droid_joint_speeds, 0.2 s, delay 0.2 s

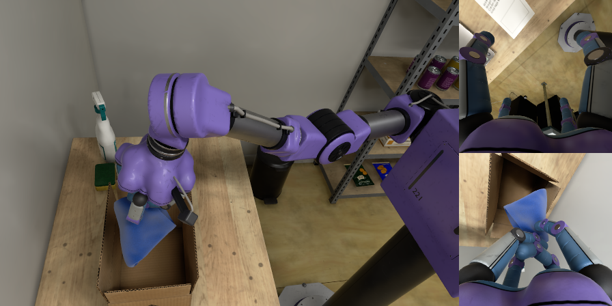R joints 92 -17 31 47 -140 93, 804 -61 394, 27 -5 -96, 87 -42 26, 0, tips 0 21 147, 13 -3 180, 0 -23 108, -13 3 180. L joints -1 137 118 -70 81 -93, 444 406 299, 0 0 -100, 0 -100 0, 195, tips 0 110 179, 110 0 179, 0 -110 179, -110 0 179. Camera 781 300 940, -24 -64 -73, -97 21 13

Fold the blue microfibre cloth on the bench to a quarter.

[-0.10, -0.07, 0.54, -0.06, -0.26, -0.01, 1.00, 0.000, 0.001, -0.005, 0.000, 0.000, 0.000, 0.000, 0.000, 0.000, 0.000, 0.000, 0.000, -0.01, 0.02, -0.01, 0.02, -0.01, 0.00, 0.00, 0.000, 0.000, 0.000, 0.000, 0.000, 0.000, 0.000, 0.000, 0.000, 0.000, 0.000, 0.000]
